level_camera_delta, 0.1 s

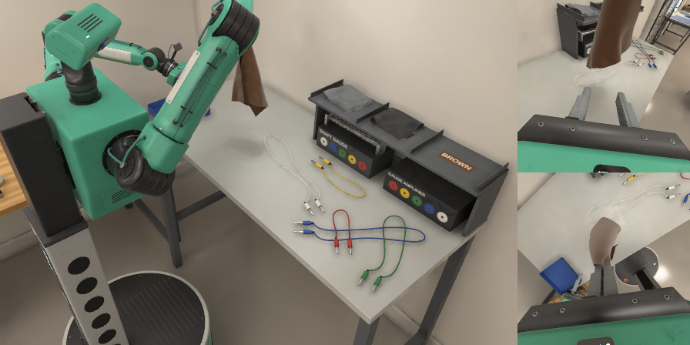R -53 589 1390, 8 100 4, 25 2 -97, 2. L -206 810 1458, 86 42 -29, -31 -2 -95, 42. Base. Camera 1891, 0 64 77, 100 0 0

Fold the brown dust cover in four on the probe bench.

R504501508499517503499 L503502501502492506500 B500500500
